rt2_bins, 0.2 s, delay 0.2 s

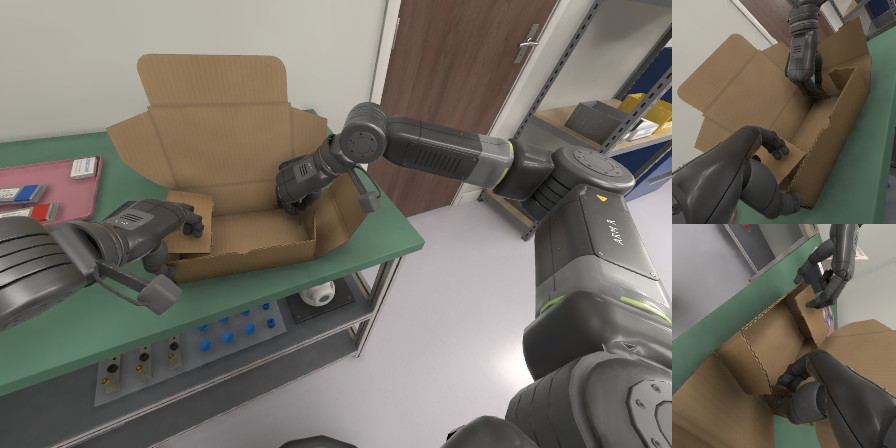R 530 -227 52, 38 -17 -91, 24 97 -8, 0, tips 15 40 124, 23 54 125, 6 52 125, -10 43 56, -22 42 50. L 494 -3 79, 29 -8 -95, -68 68 -27, 55, tips 15 -11 125, 24 -81 125, 6 -81 125, -10 -40 66, -21 -39 59. Base. Head -32 38. Camera 149 -46 442, 56 -41 -72, -52 -85 9

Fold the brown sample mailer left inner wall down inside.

0 128 128 128 128 128 128 255 128 128 128 128 128 128 128 128 128 128 128 128 128 128 128 128 127 126 140 138 123 114 128 128 128 128 128 128 128 128 128 128 128 128 128 128 128 128 128 128 128 128
